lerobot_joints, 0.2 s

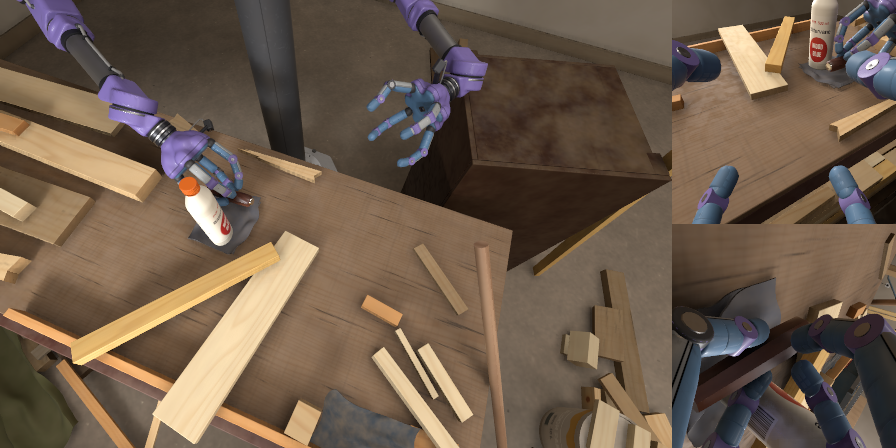R joints -36 40 121 68 -36 5, 442 -256 807, 64 48 -60, 71 -8 70, 34, tips 0 -31 179, 22 0 176, 0 23 176, -31 2 179. L joints -7 24 98 130 -85 69, 497 149 902, 26 -95 -15, -69 -29 66, 136, tips 0 77 179, 78 0 178, 0 -78 179, -78 0 179. Camera 922 -193 1500, -38 19 -90, 40 92 3
{"right_j1.pos": -35.5, "right_j2.pos": 39.7, "right_j3.pos": 121.2, "right_j4.pos": 67.8, "right_j5.pos": -36.0, "right_j6.pos": 4.9, "right_grip.pos": 17, "right_thumb_x.pos": 0.0, "right_thumb_y.pos": -30.6, "right_thumb_z.pos": 178.8, "right_index_x.pos": 21.5, "right_index_y.pos": 0.0, "right_index_z.pos": 175.5, "right_middle_x.pos": -0.1, "right_middle_y.pos": 23.0, "right_middle_z.pos": 176.0, "right_ring_x.pos": -31.2, "right_ring_y.pos": 2.0, "right_ring_z.pos": 178.6, "left_j1.pos": -7.4, "left_j2.pos": 24.3, "left_j3.pos": 97.5, "left_j4.pos": 129.7, "left_j5.pos": -85.0, "left_j6.pos": 69.0, "left_grip.pos": 69, "left_thumb_x.pos": 0.0, "left_thumb_y.pos": 77.3, "left_thumb_z.pos": 178.6, "left_index_x.pos": 77.9, "left_index_y.pos": 0.0, "left_index_z.pos": 178.4, "left_middle_x.pos": 0.3, "left_middle_y.pos": -78.1, "left_middle_z.pos": 178.9, "left_ring_x.pos": -77.8, "left_ring_y.pos": 0.2, "left_ring_z.pos": 178.6}

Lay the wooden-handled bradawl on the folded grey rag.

{"right_j1.pos": -35.1, "right_j2.pos": 38.0, "right_j3.pos": 120.1, "right_j4.pos": 68.6, "right_j5.pos": -36.6, "right_j6.pos": 2.7, "right_grip.pos": 10, "right_thumb_x.pos": 0.0, "right_thumb_y.pos": -25.2, "right_thumb_z.pos": 176.8, "right_index_x.pos": 21.2, "right_index_y.pos": 0.0, "right_index_z.pos": 175.2, "right_middle_x.pos": -0.1, "right_middle_y.pos": 23.5, "right_middle_z.pos": 176.0, "right_ring_x.pos": -23.7, "right_ring_y.pos": -4.1, "right_ring_z.pos": 175.4, "left_j1.pos": -7.4, "left_j2.pos": 24.3, "left_j3.pos": 97.5, "left_j4.pos": 129.7, "left_j5.pos": -85.0, "left_j6.pos": 69.0, "left_grip.pos": 69, "left_thumb_x.pos": 0.0, "left_thumb_y.pos": 77.5, "left_thumb_z.pos": 178.3, "left_index_x.pos": 77.5, "left_index_y.pos": 0.1, "left_index_z.pos": 178.4, "left_middle_x.pos": 0.5, "left_middle_y.pos": -78.5, "left_middle_z.pos": 178.7, "left_ring_x.pos": -78.6, "left_ring_y.pos": 0.4, "left_ring_z.pos": 178.4}
